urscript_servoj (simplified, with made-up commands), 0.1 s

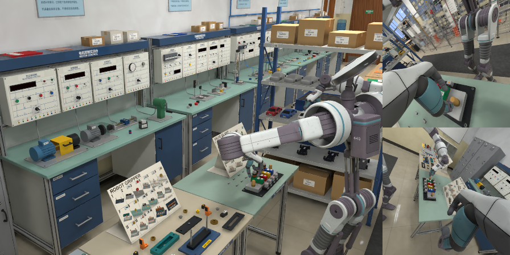R joints 108 74 -97 97 125 -72 -62, 597 -401 384, 0 0 -100, 17 99 0, 22, tips 24 29 133, 25 88 135, 9 54 92. L joints 72 68 -87 114 108 -61 -77, 445 252 116, 0 1 -100, 36 93 1, 19, tips 21 -30 153, 23 -85 155, 9 -55 93. Torso joints 559. Base. Camera -1105 1653 1169, 81 -49 -34, -52 -86 0
right: servoj([1.8809, 1.2882, -1.6848, 1.6966, 2.1787, -1.2545, -1.0789])
right: rq_move(209)
right: set_thumb([0.024, 0.029, 0.133])
right: set_index([0.025, 0.088, 0.135])
right: set_middle([0.009, 0.054, 0.092])
left: servoj([1.2495, 1.1840, -1.5208, 1.9842, 1.8895, -1.0679, -1.3494])
left: rq_move(214)
left: set_thumb([0.021, -0.030, 0.153])
left: set_index([0.023, -0.085, 0.155])
left: set_middle([0.009, -0.055, 0.093])
set_torso([0.559])
set_base([0.000, 0.000, 0.0000])

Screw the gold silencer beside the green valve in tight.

right: rq_move(208)
right: set_thumb([0.025, 0.029, 0.133])
left: servoj([1.2685, 1.1947, -1.5009, 2.0030, 1.9049, -1.0959, -1.3282])
left: set_index([0.023, -0.086, 0.155])
set_base([0.000, 0.000, -0.0005])
